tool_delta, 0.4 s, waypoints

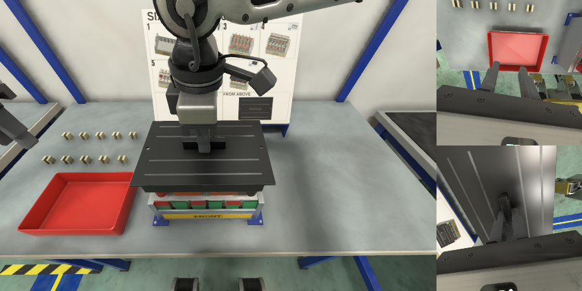R -26 240 218, 0 100 0, 1 0 -100, 12. L -342 212 201, 0 100 0, 99 0 -17, 36. Base. Head 0 49. Camera 429, 0 75 66, 100 0 0

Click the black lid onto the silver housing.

R501500507500500500489 L500500500
